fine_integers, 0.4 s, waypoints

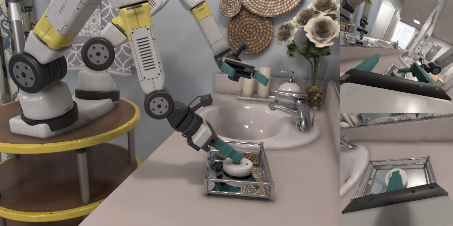R 657 -86 60, 72 34 -61, 43 -90 0, 0. L 639 178 225, 48 -87 -7, -83 -48 27, 110. Camera 780 -888 443, -35 88 -31, 93 36 0
65746,-8647,5952,-25891,-5861,-12759,0,63930,17779,22459,16884,-7058,13377,11000

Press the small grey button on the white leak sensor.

64777,-9072,9625,-25954,-5868,-12651,32,63970,17771,22435,16884,-7069,13385,11000
